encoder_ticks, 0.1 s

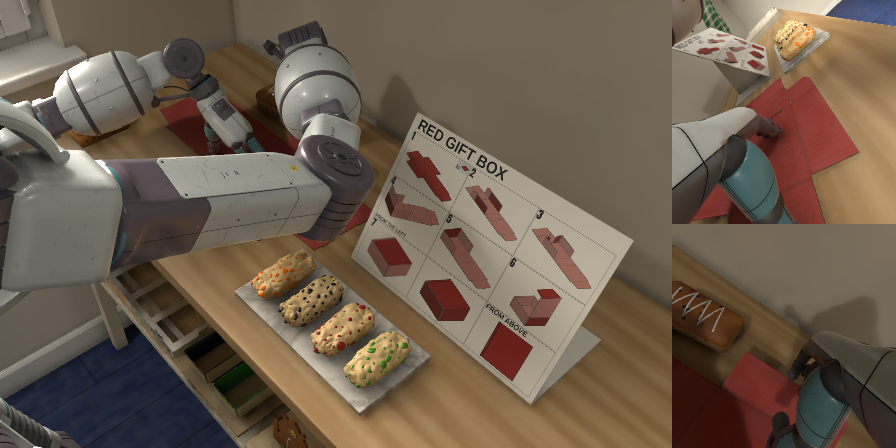R joints 71 12 -72 65 44 -78 60, 796 47 50, -29 5 -96, 94 -15 -29, 33, tips 24 23 135, 24 98 136, 8 55 93. L joints 36 29 -28 90 69 -79 -69, 654 150 12, 17 -1 -99, 2 100 0, 119, tips 19 26 147, 36 -146 146, 10 -158 149. Torso joints 565. Base. Camera -119 -759 938, 56 46 -68, 64 -77 0
2851,2185,1229,2785,2549,1156,2730,33,24,23,135,24,98,136,8,55,93,2453,2382,1729,3073,2829,1150,1263,119,19,26,147,36,-146,146,10,-158,149,565,0,0,2048

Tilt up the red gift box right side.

2859,2179,1244,2786,2591,1116,2712,24,24,23,135,26,80,131,8,54,93,2462,2380,1718,3070,2808,1149,1270,119,19,15,151,35,-144,147,12,-153,152,563,0,0,2048
